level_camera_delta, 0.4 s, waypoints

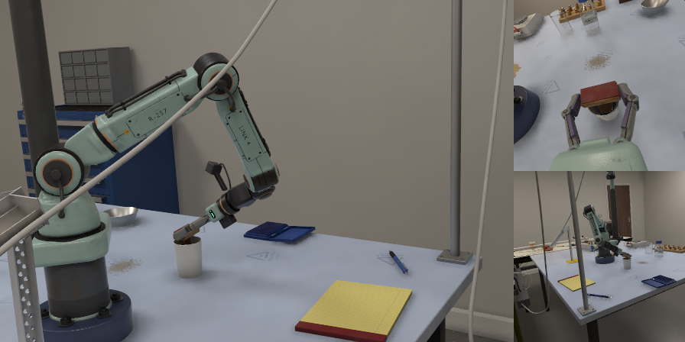R -165 361 1187, -78 52 36, 42 0 91, 61. Camera 1211, -1 20 98, 100 6 0

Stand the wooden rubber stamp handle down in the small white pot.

R500512500500500500490
